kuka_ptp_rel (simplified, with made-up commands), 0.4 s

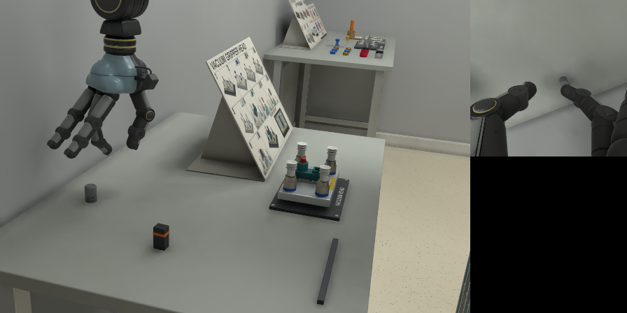R joints -32 73 -6 90 26 17 -66, 658 314 128, 1 4 -100, 34 94 4, 38, tips 0 -31 176, 30 123 159, 0 30 178, -30 123 159. Torso joints 910. Base. Camera 49 1141 488, 37 -86 -35, -91 -41 5

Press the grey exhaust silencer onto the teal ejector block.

PTP_REL {A1 -0.71, A2 6.64, A3 -1.28, A4 -12.63, A5 -2.52, A6 6.48, A7 -2.69}
GRIP(37.4)
